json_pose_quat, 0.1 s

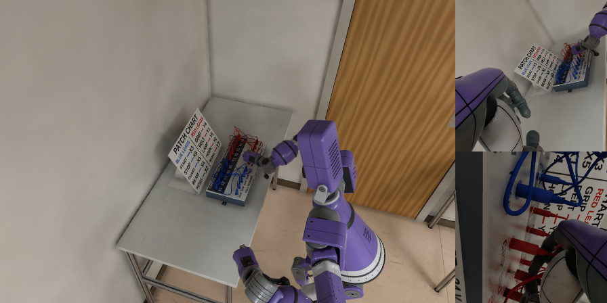R 506 -449 85, 17 -89 -42, 98 19 0, 1, tips 17 34 107, 19 56 109, 6 45 63, -10 43 56. L 288 381 415, 16 -22 -96, -59 76 -27, 10, tips 18 -29 106, 18 -65 107, 6 -43 75, -10 -40 66. Base. Camera 158 894 1466, 25 -67 -70, -94 -34 -1
{"right": {"position": [0.506, -0.449, 0.085], "rotation": [0.417, 0.535, 0.650, -0.343], "gripper": 0.001, "thumb": [0.017, 0.034, 0.107], "index": [0.019, 0.056, 0.109], "middle": [0.006, 0.045, 0.063], "ring": [-0.010, 0.043, 0.056]}, "left": {"position": [0.288, 0.381, 0.415], "rotation": [0.043, -0.318, 0.938, -0.130], "gripper": 0.010, "thumb": [0.018, -0.029, 0.106], "index": [0.018, -0.065, 0.107], "middle": [0.006, -0.043, 0.075], "ring": [-0.010, -0.040, 0.066]}, "base": [0.000, 0.000, 0.000]}

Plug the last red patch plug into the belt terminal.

{"right": {"position": [0.506, -0.449, 0.083], "rotation": [0.417, 0.535, 0.649, -0.344], "gripper": 0.000, "thumb": [0.018, 0.044, 0.102], "index": [0.020, 0.046, 0.103]}, "left": {"thumb": [0.017, -0.029, 0.106], "index": [0.017, -0.065, 0.107], "middle": [0.006, -0.044, 0.074], "ring": [-0.010, -0.041, 0.065]}}
